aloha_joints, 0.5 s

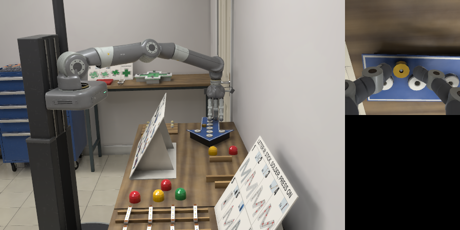R joints -44 80 -24 34 0 82 92, 671 454 74, 0 -3 -100, 8 -100 3, 31, tips 0 -28 176, 30 123 158, 0 26 178, -30 123 159. Torso joints 862. Base. Camera 873 -1678 700, -20 94 -28, 98 20 -3
[-0.767, 1.395, -0.415, 0.596, -0.001, 1.440, 1.608, 0.20, 0.000, -0.028, 0.176, 0.030, 0.123, 0.158, 0.000, 0.026, 0.178, -0.030, 0.123, 0.159, 0.862, 0.000, 0.000, 0.000]

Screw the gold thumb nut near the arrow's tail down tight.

[-0.748, 1.350, -0.296, 0.672, -0.094, 1.343, 0.863, 0.21, 0.000, -0.028, 0.176, 0.030, 0.124, 0.158, 0.000, 0.025, 0.178, -0.030, 0.125, 0.156, 0.861, 0.000, 0.000, 0.000]
